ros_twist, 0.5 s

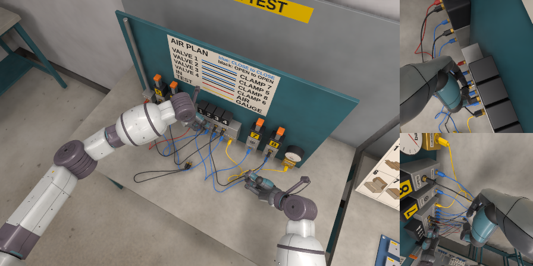R 826 -261 976, 20 98 -3, 0 -3 -100, 8, tips 24 38 133, 26 78 135, 9 54 93. L 964 -12 930, 25 -66 -71, 2 -73 68, 0, tips 24 -43 133, 27 -70 136, 9 -56 78. Base. Camera 467 -288 1949, 40 25 -88, 48 -87 -3

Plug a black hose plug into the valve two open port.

right_twist: {linear: {x: 0.000, y: 0.000, z: 0.000}, angular: {x: 0.00, y: 0.00, z: 0.00}}
right_gripper: {position: 0.008}
right_thumb: {thumb_x: 0.000, thumb_y: 0.000, thumb_z: 0.000}
right_index: {index_x: 0.000, index_y: 0.000, index_z: 0.000}
right_middle: {middle_x: 0.000, middle_y: 0.000, middle_z: 0.000}
left_twist: {linear: {x: 0.012, y: -0.001, z: 0.002}, angular: {x: 0.00, y: 0.00, z: 0.01}}
left_gripper: {position: 0.000}
left_thumb: {thumb_x: 0.005, thumb_y: -0.029, thumb_z: -0.017}
left_index: {index_x: 0.007, index_y: 0.027, index_z: -0.018}
left_middle: {middle_x: 0.000, middle_y: 0.000, middle_z: 0.000}
cmd_vel: {linear: {x: 0.000, y: 0.000}, angular: {z: 0.000}}
